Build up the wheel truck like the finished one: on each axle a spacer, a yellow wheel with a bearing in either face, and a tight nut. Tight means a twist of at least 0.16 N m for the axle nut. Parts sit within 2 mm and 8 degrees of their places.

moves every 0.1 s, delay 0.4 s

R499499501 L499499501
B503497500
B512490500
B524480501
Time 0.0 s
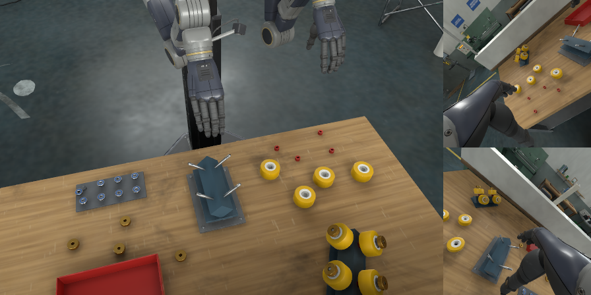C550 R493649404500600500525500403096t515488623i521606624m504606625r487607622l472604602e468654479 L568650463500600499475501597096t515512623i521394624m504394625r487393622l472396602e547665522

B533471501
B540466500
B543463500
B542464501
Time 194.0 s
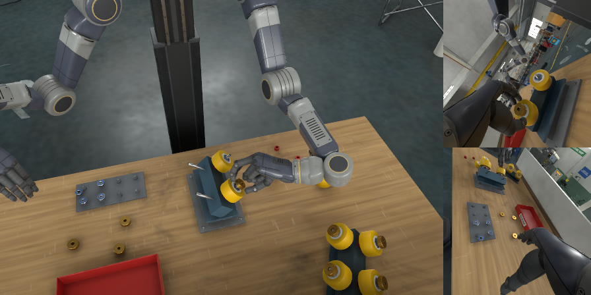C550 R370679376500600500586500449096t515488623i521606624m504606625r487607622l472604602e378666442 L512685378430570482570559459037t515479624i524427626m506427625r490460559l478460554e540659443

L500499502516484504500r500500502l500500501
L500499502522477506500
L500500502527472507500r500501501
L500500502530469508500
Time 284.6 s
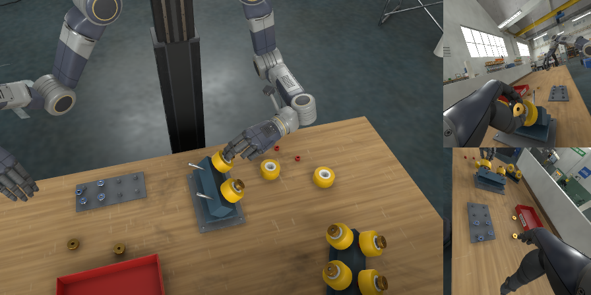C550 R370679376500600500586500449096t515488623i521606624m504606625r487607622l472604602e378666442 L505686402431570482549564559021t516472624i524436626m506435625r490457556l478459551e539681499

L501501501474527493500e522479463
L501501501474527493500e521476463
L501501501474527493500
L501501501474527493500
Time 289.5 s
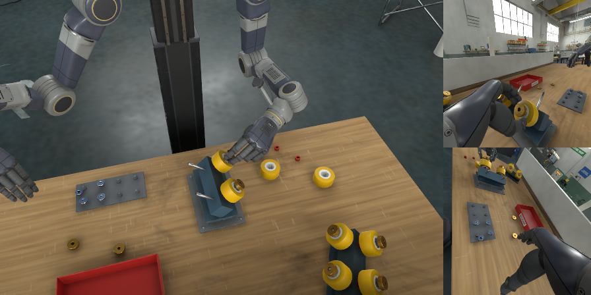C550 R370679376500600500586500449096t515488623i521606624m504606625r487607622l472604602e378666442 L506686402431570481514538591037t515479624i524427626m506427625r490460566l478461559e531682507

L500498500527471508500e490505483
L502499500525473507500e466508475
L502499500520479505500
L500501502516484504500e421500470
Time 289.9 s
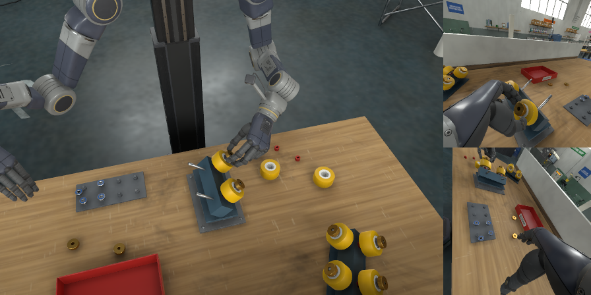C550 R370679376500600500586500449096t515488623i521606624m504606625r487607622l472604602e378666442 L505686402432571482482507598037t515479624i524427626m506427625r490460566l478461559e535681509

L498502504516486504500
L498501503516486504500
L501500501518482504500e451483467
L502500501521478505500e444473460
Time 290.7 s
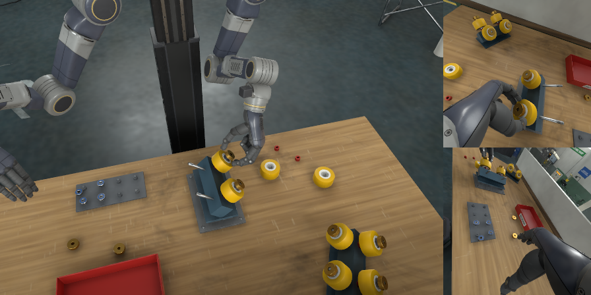C550 R370679376500600500586500449096t515488623i521606624m504606625r487607622l472604602e378666442 L505686402432571482435453560037t515479624i524427626m506427625r490460566l478461559e494679487

hold
L501500501t500499501i500503500m500501501
Lt500496501i500506500m500504501
Lt500496500i500506500m500505500
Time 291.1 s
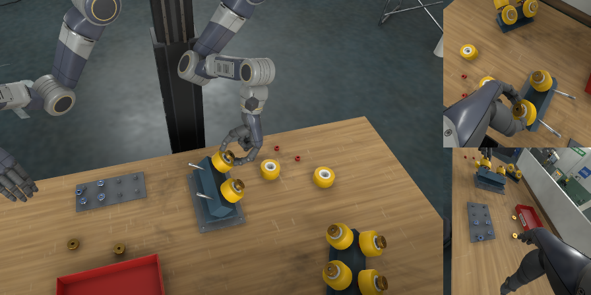C550 R370679376500600500586500449096t515488623i521606624m504606625r487607622l472604602e378666442 L505685402432571482428439533037t515479624i524427626m506427625r490460566l478461559e478668476

Lt500494500i500506500m500506500
Lt500494500i500506500m500506500
Li500506500m500505500
Lt500499499i500502499m500502499
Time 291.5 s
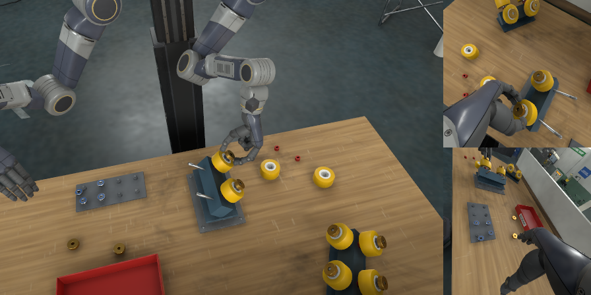C550 R370679376500600500586500449096t515488623i521606624m504606625r487607622l472604602e378666442 L505686402432571482428439533034t515478625i524430626m506428626r490460566l478461559e478668475

L500499501497503500500t500492498i499504499m500504498r500500499l501500499e496498501
L500499502494506499500t501485496i499506498m500507497r500500497l501500497e493496503
L500499502495505499500t501482495i499508498m500509497
Lt501484495i499508497r500500497
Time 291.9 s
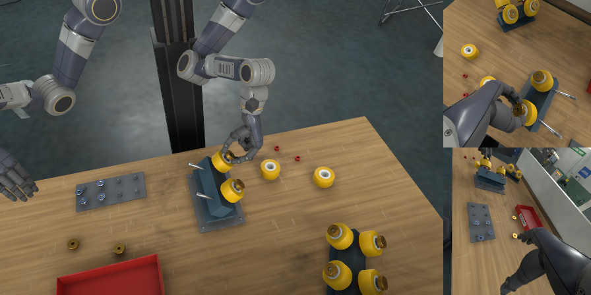C550 R370679376500600500586500449096t515488623i521606624m504606625r487607622l472604602e378666442 L505686402432571482428439533024t515474625i524436626m506434626r490460566l478461559e478668475

Lt500490497i499506498m500507497r500500497l500500498
Ll500500498
Lr500500497l500500498
L501499501494506498500r500499497l500499498
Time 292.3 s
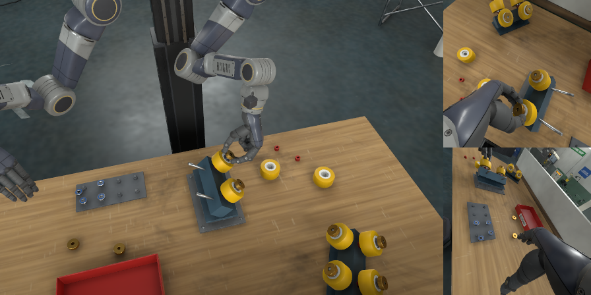C550 R370679376500600500586500449096t515488623i521606624m504606625r487607622l472604602e378666442 L505686402432571482429442541021t516471624i524436626m506434626r490460563l479461557e476667477

L501500502485515496500
L501500502479521495500r500499497l500499498
L501500502476525494500t499488497r500499498l500499498
L501500502474527493500t499487496i499506498e525517529
L501499502473527493500t499485496i499507498m499508498r500499499l500499499
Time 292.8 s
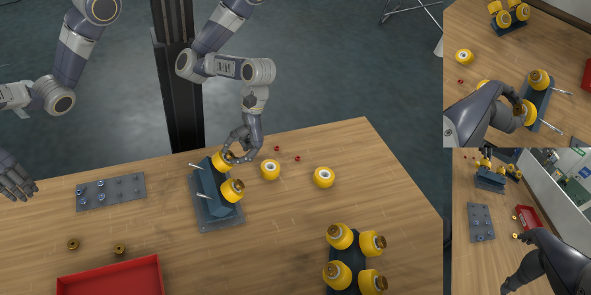C550 R370679376500600500586500449096t515488623i521606624m504606625r487607622l472604602e378666442 L505686402432571482431447550022t516472624i524437625m507434625r490460559l479460554e479670481

L502500502473527494500t499484495i499508497m499508497r500499499
L502500502473527494500i499508498e522509510
L502500501473527493500r500499499
L502501501473526493500
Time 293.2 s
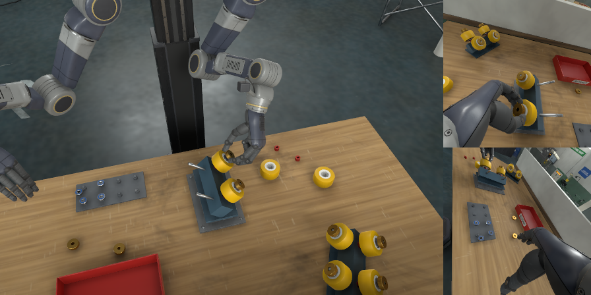C550 R370679376500600500586500449096t515488623i521606624m504606625r487607622l472604602e378666442 L505686402432571482451473583021t516472624i524437625m507434625r490459557l478459552e487676490

L502501501473526494500
L502501501474527494500
L502502502474527494500
L502502502473527494500
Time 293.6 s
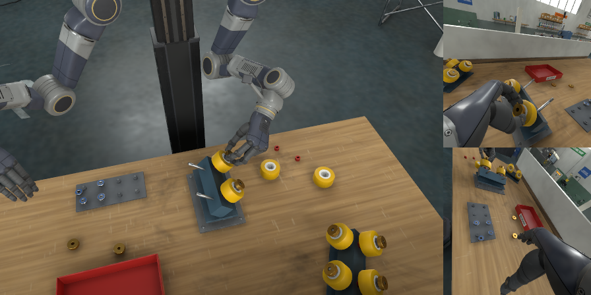C550 R370679376500600500586500449096t515488623i521606624m504606625r487607622l472604602e378666442 L505686402432571482495520598021t516472624i524438625m506435625r490458556l478458551e502682497

L502502501473527493500
L502502500474527493500
L502501500474526494500
L502501500473526494500
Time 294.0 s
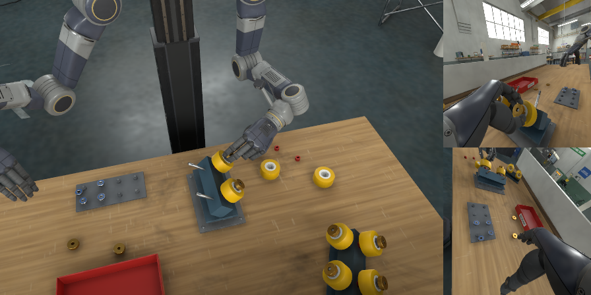C550 R370679376500600500586500449096t515488623i521606624m504606625r487607622l472604602e378666442 L505686402431570482535554576021t516472624i524438625m506435625r490457556l478458551e535682500

L502501500473527493500
L502500500473527493500
L502500500473527493500
L502500500473527493500e516478464
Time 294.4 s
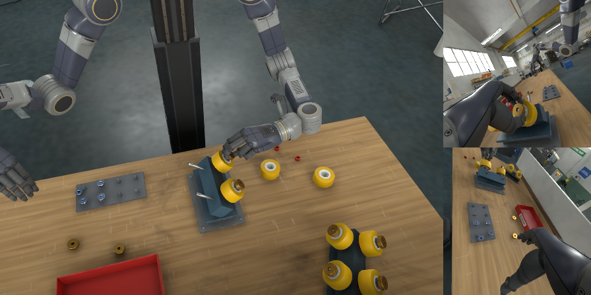C550 R370679376500600500586500449096t515488623i521606624m504606625r487607622l472604602e378666442 L505686402431570482564571529021t516472624i524438625m506435625r490457556l478458551e553676489

L502500500474527493500
L502500500474527493500t498484496
L502500500473527493500
L501499500473527493500e505480474
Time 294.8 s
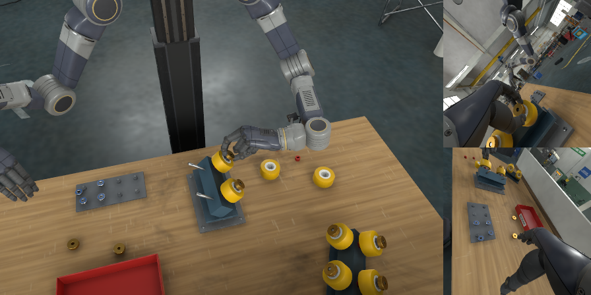C550 R370679376500600500586500449096t515488623i521606624m504606625r487607622l472604602e378666442 L505686402431570482572564471021t516472624i525437625m506435625r490457556l478458551e562668474

L501499500476525493500
L501499500479522494500
L501499501483517496500t497486495i498509497m501508497
L501499501488512497500
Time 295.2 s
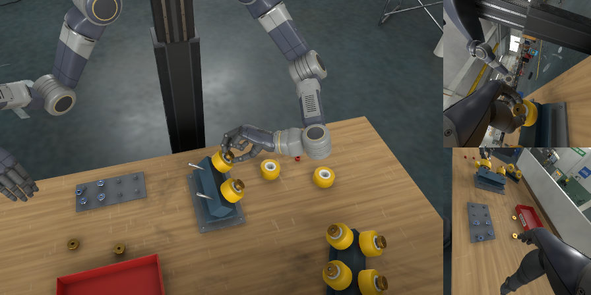C550 R370679376500600500586500449096t515488623i521606624m504606625r487607622l472604602e378666442 L505686402431570482554535424020t516471624i525437626m506435625r490457556l478458551e564659461

L501499501494506498500
L501499501498502499500
hold
hold
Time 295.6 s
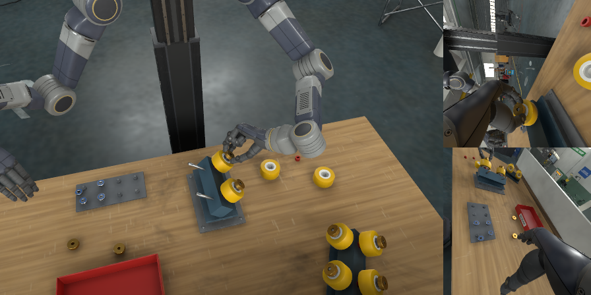C550 R370679376500600500586500449096t515488623i521606624m504606625r487607622l472604602e378666442 L505686402430570483532508406020t516471624i525437626m506434625r490457556l478458551e565656457

Lt498490497i498505498m500505498
Lt500498500i500501500m500501500
Lt500501500i500499500m500499500
Lt500503500i500498500m500498500
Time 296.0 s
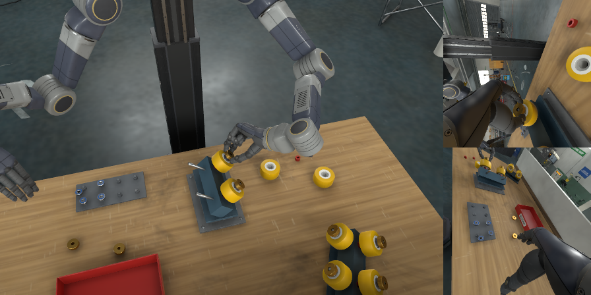C550 R370679376500600500586500449096t515488623i521606624m504606625r487607622l472604602e378666442 L505686402431570483526503404021t515471624i525437625m507434625r490457556l478458551e565655456

Lt500503500i500497500m500497500
Lt500505500i500493500m500495500r500500501l500500501
Lt500505500i499491500m500495500r500500503l501502503
Li499494500r500501504l501503504
Lm499499500r500502507l500501504
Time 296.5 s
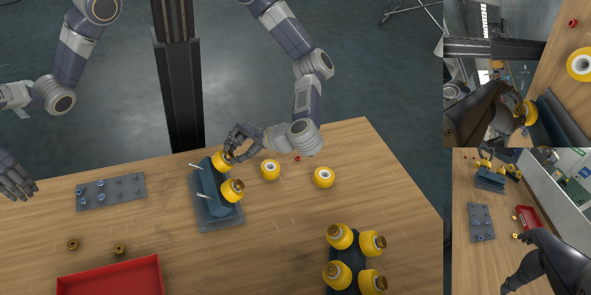C550 R370679376500600500586500449096t515488623i521606624m504606625r487607622l472604602e378666442 L505686402431570483527503404026t516474624i525435626m507432625r490457556l478458551e565655456

Lr500501504l500500503
L500500502501499500500r499499503l500500503
L500500501505495501500r500500502
L501499501510490503500r500501503l500500502e501502503
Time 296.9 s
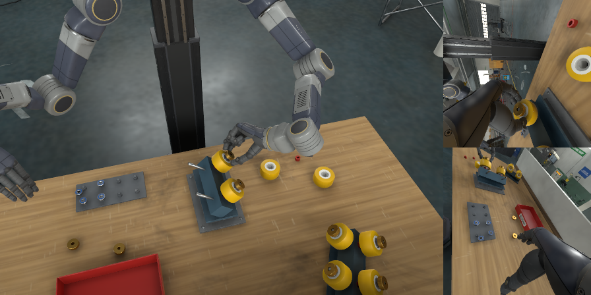C550 R370679376500600500586500449096t515488623i521606624m504606625r487607622l472604602e378666442 L505686402431570483527503404037t515479624i524426626m507427625r490459560l479461555e565655456

L501499501516483505500
L501500502523476506500l500500501
L501500502529470507500
L501499502532467508500e495522531
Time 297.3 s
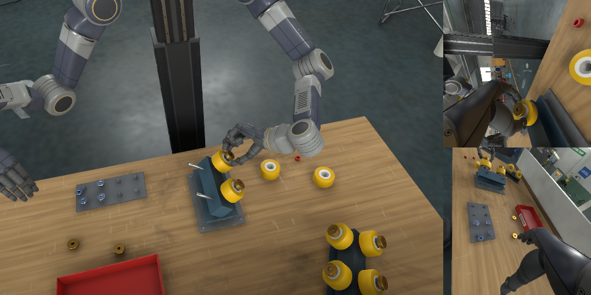C550 R370679376500600500586500449096t515488623i521606624m504606625r487607622l472604602e378666442 L505686402431570483532509406037t515479624i524426626m506427625r490459564l478460558e565655456

L500499503533466509500l501501501
L500500503533466509500
L500500502533466509500e483524544
L499499502533466509500
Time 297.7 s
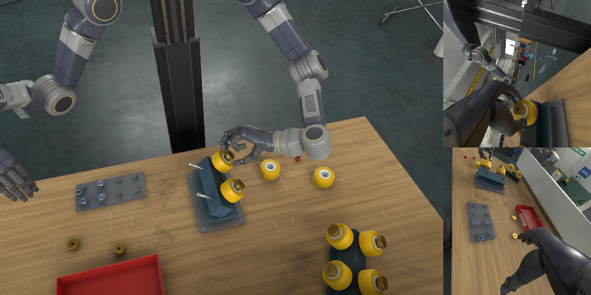C550 R370679376500600500586500449096t515488623i521606624m504606625r487607622l472604602e378666442 L505686402431570482565549442037t515479624i524426626m506427625r490460566l478460559e563664467

L499499502534465509500
L500500502534465509500
L500500502533466509500e447517533
L499499502532468508500
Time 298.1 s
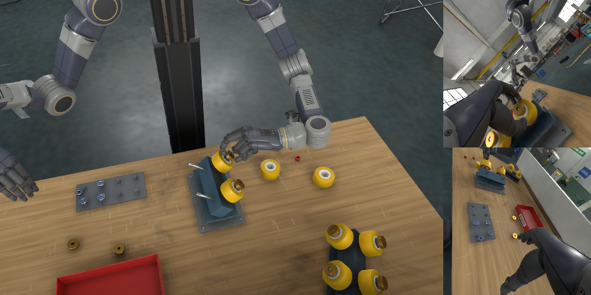C550 R370679376500600500586500449096t515488623i521606624m504606625r487607622l472604602e378666442 L505686402431570482569571512037t515479624i524426626m506427625r490460566l479461560e555675487

L500497500527472507500
L501497499523476506500e421501487
L501499500524477506500
L499502502529473507500
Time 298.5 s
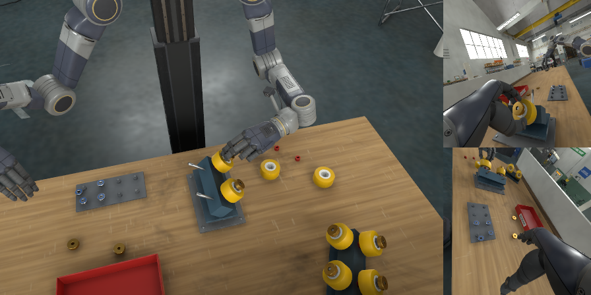C550 R370679376500600500586500449096t515488623i521606624m504606625r487607622l472604602e378666442 L505686403431570482536555575037t515479624i524426626m506427625r490460566l479461560e530683501

L500501502532468507500e455488494
L501500502534467508500
L501500501534466508500e477490487
L501501500534466508500
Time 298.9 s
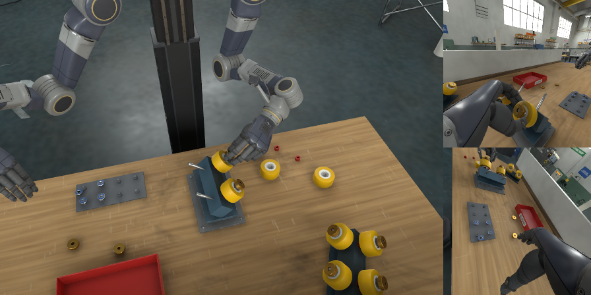C550 R370679376500600500586500449096t515488623i521606624m504606625r487607622l472604602e378666442 L505686402431570481497523597037t515479624i524426626m506427625r490460566l479461560e500681496

L501501499533466508500e467478465
L501500500530470507500e464472461
L501499501525475506500
L501500501518482504500
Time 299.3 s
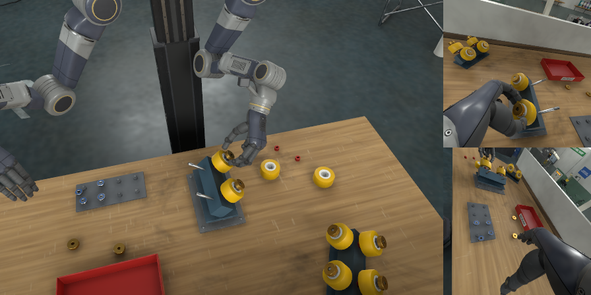C550 R370679376500600500586500449096t515488623i521606624m504606625r487607622l472604602e378666442 L505686402431570482449470581037t515479624i524426626m506427625r490460566l479461560e487676490

L501500502511489502500e487485483
L501500502505496501500
hold
hold
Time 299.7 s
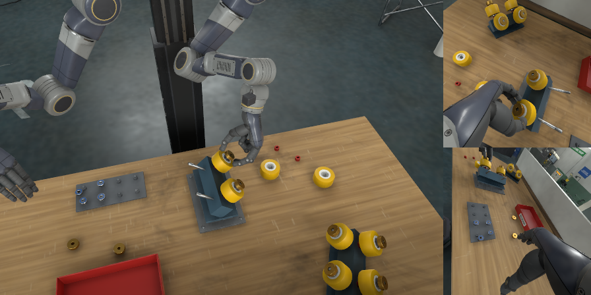C550 R370679376500600500586500449096t515488623i521606624m504606625r487607622l472604602e378666442 L505686401432571481429441539037t515479624i524426626m506427625r490460566l479461560e475665476

L500500501500500500500t500496501i500506500m500505500
hold
Lt500496500i500506500m500505500
Lt499494500i500506500m500505500
Li500506500m500506500
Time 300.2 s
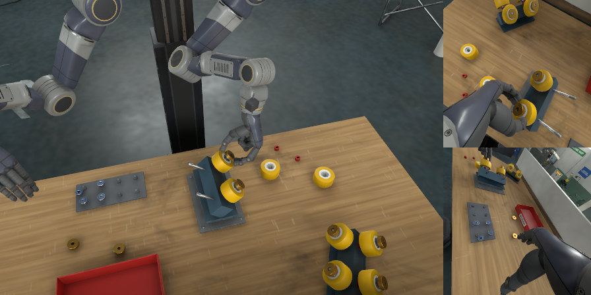C550 R370679376500600500586500449096t515488623i521606624m504606625r487607622l472604602e378666442 L505686402432571482428439534037t515479624i524426626m506427625r490460566l479461560e473663473

Lt500495500i500506500m500501500
Lt500498499i500502499m500502499
Lt501491497i499504498m500505497r500500499l500499499
Lt501485496i499507498m500508497r500500497l500500497
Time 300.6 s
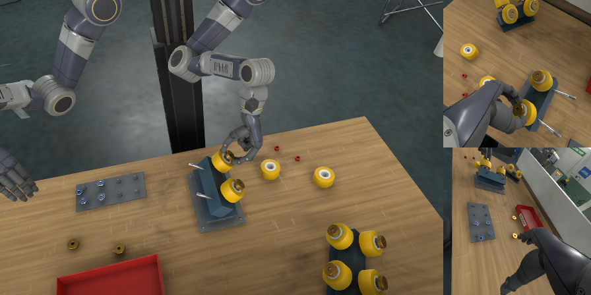C550 R370679376500600500586500449096t515488623i521606624m504606625r487607622l472604602e378666442 L505686402432571482428439533027t515474625i524434626m506432626r490460566l479461560e473663474

Lt501488496i499506498l501500497
L501499502499501500500t501489497r500500497l501500497
L501500502497504499500r500500497l501499497
L501500502495506499500
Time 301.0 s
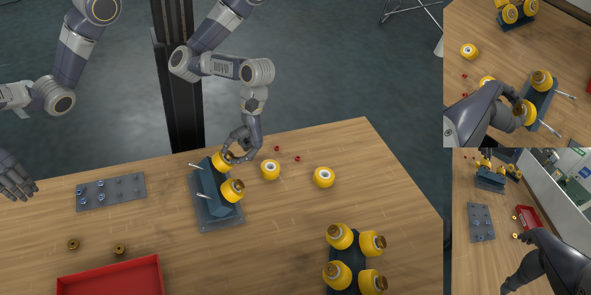C550 R370679376500600500586500449096t515488623i521606624m504606625r487607622l472604602e378666442 L505686401432571482428439533022t515472624i524436625m506433625r490460565l479461559e473663474

L501499502496504499500r500500497l500500498
Lr500500497l500500498
hold
hold
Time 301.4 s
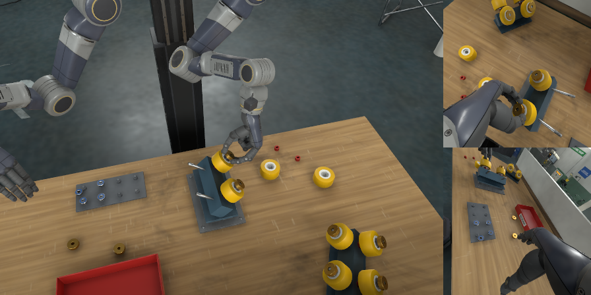C550 R370679376500600500586500449096t515488623i521606624m504606625r487607622l472604602e378666442 L505686402432571483429441540022t517472624i524436625m506434625r490460561l479460555e473664475

L501499502491508498500t498489498r500499498l500499498
L501499502482518496500
L501500502477523495500t498489497
L501500502475525494500t499487496i499507498r499499499l500499499
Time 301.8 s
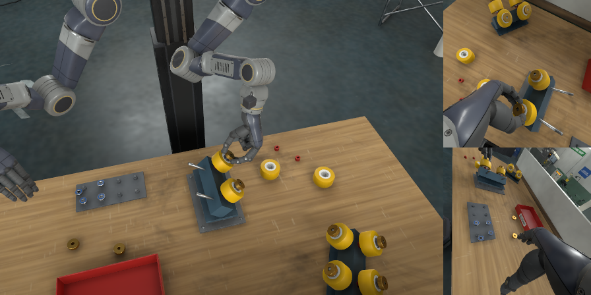C550 R370679376500600500586500449096t515488623i521606624m504606625r487607622l472604602e378666442 L505686402432571482429442541022t517471624i524436625m506434625r491460559l479460553e474665476

L501500502474527493500t499485495m500508497
L501500502473527493500t499483495i498508498m500509497r499498499
L501500502473527493500t499484495e524511517
L501501501473527494500
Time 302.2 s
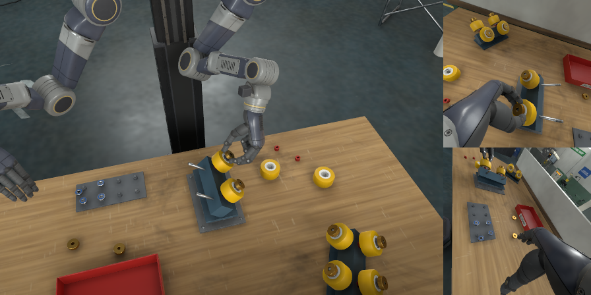C550 R370679376500600500586500449096t515488623i521606624m504606625r487607622l472604602e378666442 L505686402431571482442462572022t516472624i524436625m506434625r491459557l479459551e479670483

L502501501473527494500
L502501501474526494500e535512504
L502501501475524494500e548511509
L502501501476523494500
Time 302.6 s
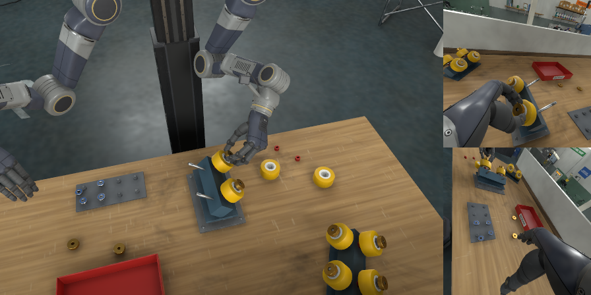C550 R370679376500600500586500449096t515488623i521606624m504606625r487607622l472604602e378666442 L505686402431571482482507598021t516472624i524437625m506434625r490458556l478458551e493679494

L502501501477524494500
L502502501477524495500
L502502501475525495500
L502501501474526494500
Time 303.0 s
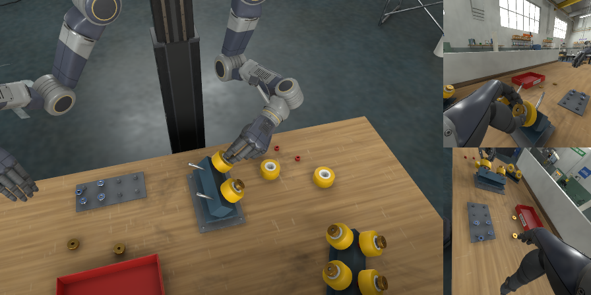C550 R370679376500600500586500449096t515488623i521606624m504606625r487607622l472604602e378666442 L505686402432571481521544587021t516472624i524438625m506435625r490457556l478458551e515683499

L502501500473527493500
L502501500473527493500
L503500500473526494500
L503500500474527494500
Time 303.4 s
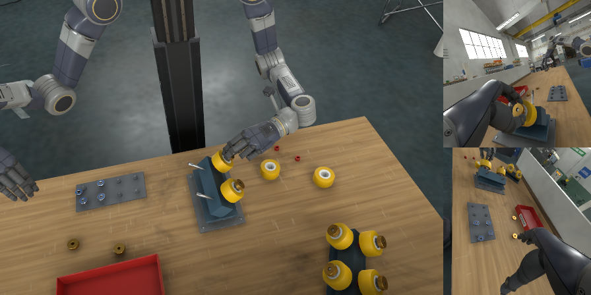C550 R370679376500600500586500449096t515488623i521606624m504606625r487607622l472604602e378666442 L505686402431570482554566551021t516472624i524437625m506435625r490457556l478458551e546679497

L502500500474527493500e522479463
L502500500473527493500
L502500500473527493500t497483495
L501500500473527493500
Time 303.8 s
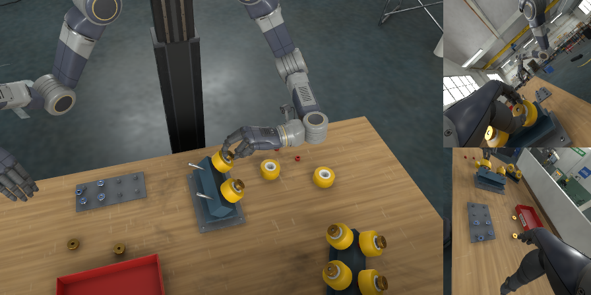C550 R370679376500600500586500449096t515488623i521606624m504606625r487607622l472604602e378666442 L505686402431570482571571503021t516472624i524437625m506435625r490457556l478458551e556674486

L501499500474527493500
L501499499474527493500e506478472
L501499499475525494500
L501499500477523494500
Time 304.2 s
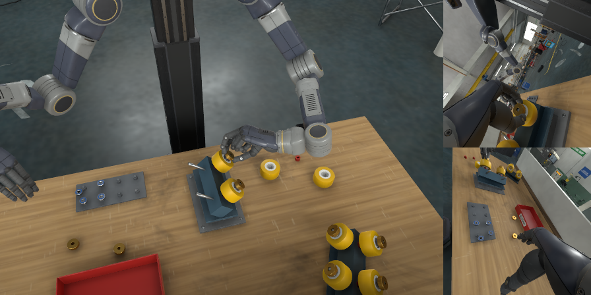C550 R370679376500600500586500449096t515488623i521606624m504606625r487607622l472604602e378666442 L505686402431570482567553447021t516471624i524437625m506435625r490457556l478458551e563666471

L500499500482518495500
L500499500488512496500
L500499501493507498500
L500499501497503499500
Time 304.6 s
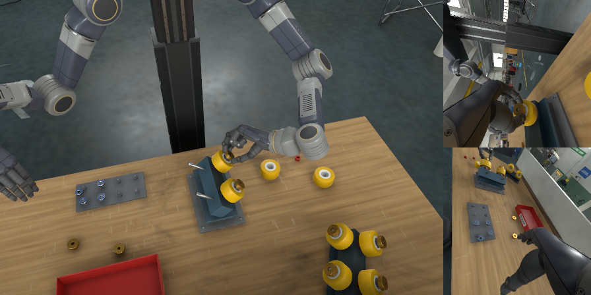C550 R370679376500600500586500449096t515488623i521606624m504606625r487607622l472604602e378666442 L505686402430570483538515409021t516471624i524436625m506434626r490457556l478458551e565656458

hold
hold
Lt498492498i499504499m500504498
Lt500499500i500500501m500501500
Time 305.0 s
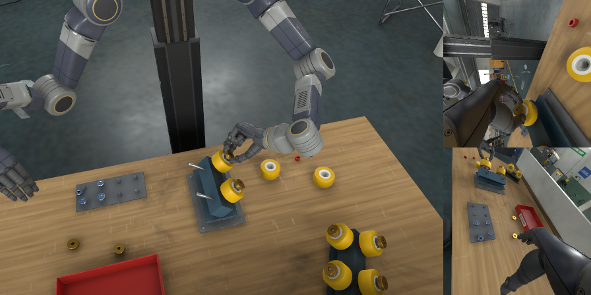C550 R370679376500600500586500449096t515488623i521606624m504606625r487607622l472604602e378666442 L505686402431570483526503404021t516471624i524436626m506434626r490457556l478458551e565654456

Lt500502500i500498500m500499500
Lt500503500i500498500m500497500
Lt500504500i500497499m500496500
Lt499506500i500493500m500494500r500501502l500501501
Li499493500r501503503l501503503
Li499496500r500502506l501502505
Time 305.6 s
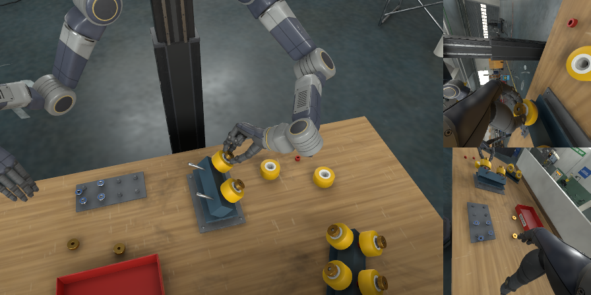C550 R370679376500600500586500449096t515488623i521606624m504606625r487607622l472604602e378666442 L505686402431570483526503404025t517473624i524434626m506433626r490457556l478458551e565654456

Lr500501504l500501504
Lr500500503l500500503
L501500501502498501500r500500502l500499503
L501500501506494502500r500500502
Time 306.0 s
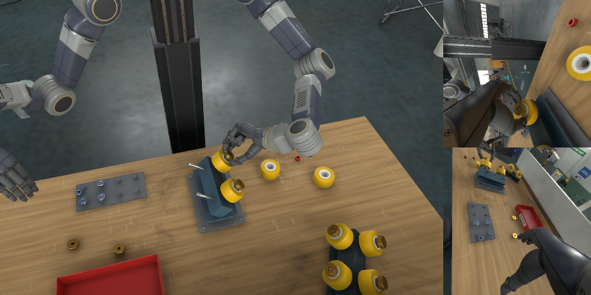C550 R370679376500600500586500449096t515488623i521606624m504606625r487607622l472604602e378666442 L505686402431570483527503404037t516479624i524426626m507427626r490460559l479461554e565654456

L501500502512488503500r500500502l500500502
L501500502519481505500r500500502e500509511
L501499502525474507500r500500502
L500499501530469508500r500500502l500500501
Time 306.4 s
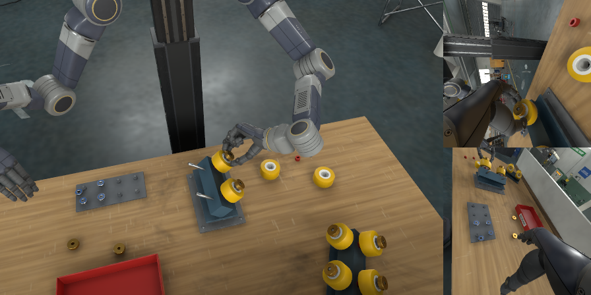C550 R370679376500600500586500449096t515488623i521606624m504606625r487607622l472604602e378666442 L505686402431570483531507405038t516479624i523427626m507426626r490460563l479460558e565655456

L500500501532466508500e494522532
L500499502533466508500
L500499503533466509500
L500499502533465509500e482524545
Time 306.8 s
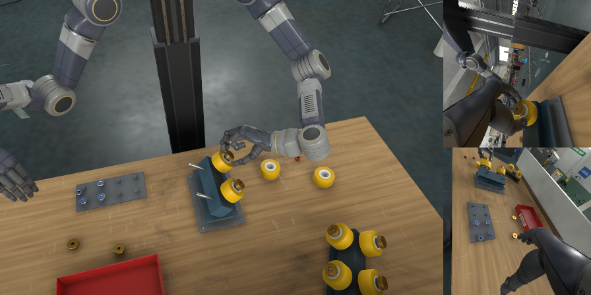C550 R370679376500600500586500449096t515488623i521606624m504606625r487607622l472604602e378666442 L505686402431570483556537426038t516479624i523427626m507426626r490460565l478461559e565659461

L500499501534465509500
L500500502534466509500
L500500503533467509500
L499499502532467508500
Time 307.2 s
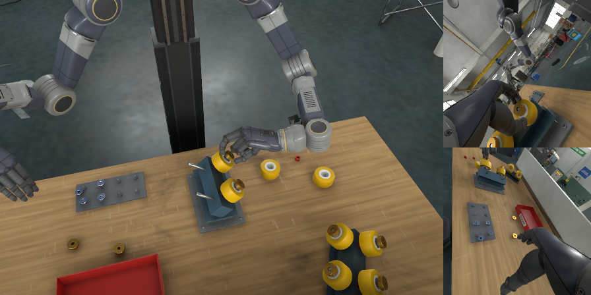C550 R370679376500600500586500449096t515488623i521606624m504606625r487607622l472604602e378666442 L505686402431570482571570500038t516479624i523427626m506426626r490460566l478461559e558672483

L499498501529471507500e440513519
L501498501521478506500
L502499500516483504500
L501499500515485503500e441498484
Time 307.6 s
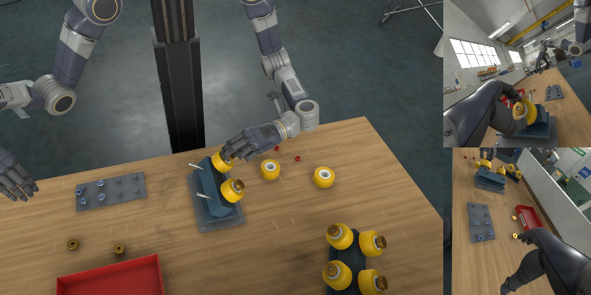C550 R370679376500600500586500449096t515488623i521606624m504606625r487607622l472604602e378666442 L505686402431570482544561566038t516479624i523427626m506426626r490460566l478461559e538682500

L500500502516485503500e462495493
L499501503522479505500
L500500502529471507500
L500500501533467508500
